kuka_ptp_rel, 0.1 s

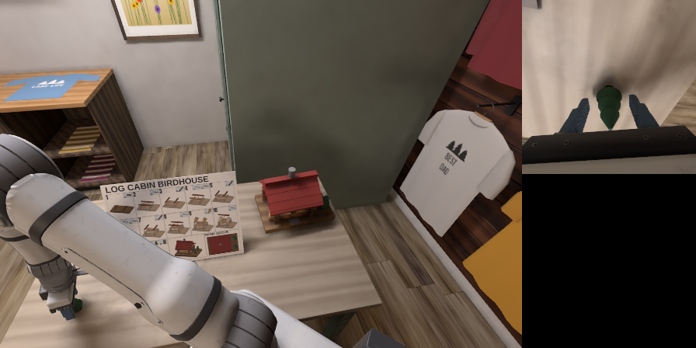R joints -10 46 110 36 17 100, 581 132 38, 13 20 -97, -83 56 0, 62. Torso joints 615. Base. Head -59 42. Camera -34 78 793, 38 -64 -67, -86 -51 0

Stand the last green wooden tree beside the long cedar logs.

PTP_REL {A1 0.03, A2 0.54, A3 -0.13, A4 0.86, A5 -0.31, A6 -0.93}
